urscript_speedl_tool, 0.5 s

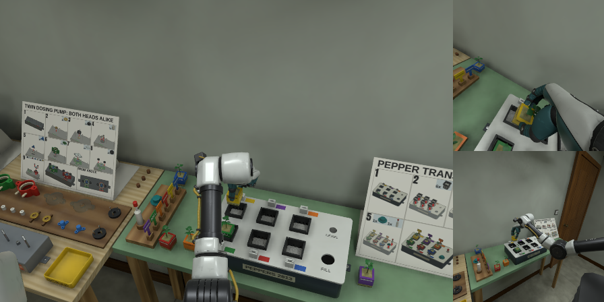R -20 805 815, -17 98 6, 33 0 94, 34, tips 15 22 124, 24 70 125, 6 71 125, -10 43 56, -22 42 50. Base. Camera 997, -3 63 78, 100 6 0

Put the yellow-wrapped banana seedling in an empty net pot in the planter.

speedl(in_tool([0.000, 0.027, 0.055, 0.00, 0.00, 0.00]), a=5)
rq_move(205)
set_thumb([0.000, 0.000, 0.000])
set_index([0.000, 0.000, 0.000])
set_middle([0.000, 0.000, 0.000])
set_ring([0.000, 0.000, 0.000])
set_little([0.000, 0.000, 0.000])
set_base([0.000, 0.000, 0.000])
